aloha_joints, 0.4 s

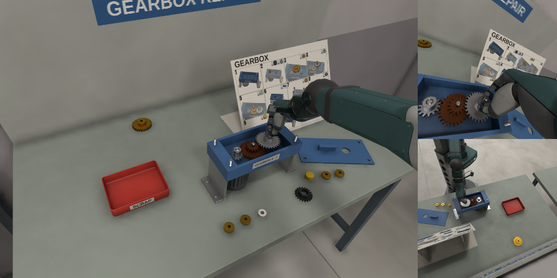R joints 48 17 95 29 20, 481 -433 172, 19 10 -98, 44 -90 -1, 6, tips 15 32 124, 16 63 125, 7 44 63. Torso joints 480. Base. Camera 364 178 699, 33 -64 -69, -88 -48 3
[0.841, 0.305, 1.661, 0.506, 0.344, 0.06, 0.015, 0.032, 0.124, 0.016, 0.063, 0.125, 0.007, 0.044, 0.063, 0.480, 0.000, 0.000, 0.000]

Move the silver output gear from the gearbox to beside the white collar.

[0.842, 0.268, 1.563, 0.639, 0.344, 0.00, 0.017, 0.049, 0.118, 0.018, 0.046, 0.119, 0.007, 0.045, 0.063, 0.480, 0.000, 0.000, 0.000]
